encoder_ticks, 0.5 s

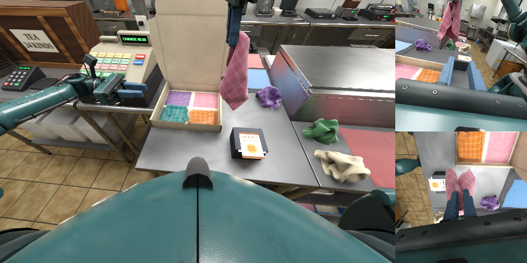R joints 128 13 -111 66 -55 99 -52, 508 -89 373, 1 -7 -100, 99 16 0, 10. L joints 69 60 -80 82 -7 73 -99, 474 185 239, -10 -100 0, -100 10 0, 28. Torso joints 435. Base. Head 0 52. Camera 105 0 495, 62 0 -79, 0 -100 0
3510,2199,782,2795,1423,3175,1455,10,2834,2726,1142,2984,1970,2883,916,28,435,0,0,2048,2048,2640

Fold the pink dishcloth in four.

3540,2146,790,2867,1470,3135,1603,0,2833,2727,1142,2984,1970,2882,916,28,435,0,0,2048,2047,2639
